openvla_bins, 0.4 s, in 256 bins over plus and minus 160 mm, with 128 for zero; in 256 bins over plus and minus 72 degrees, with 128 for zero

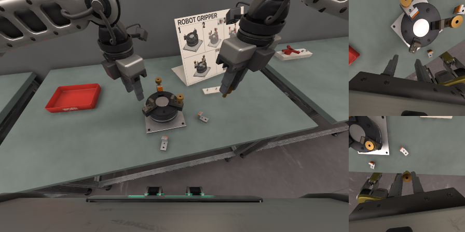R 151 -81 322, 0 57 82, 89 -38 26, 24. L -125 -75 366, 0 58 82, 74 55 -39, 45. Base. Head 0 55. Camera 1288, 0 -57 -82

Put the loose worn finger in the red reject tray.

155 129 126 128 132 134 42 153 131 139 128 133 135 104 128 128 128 128 128
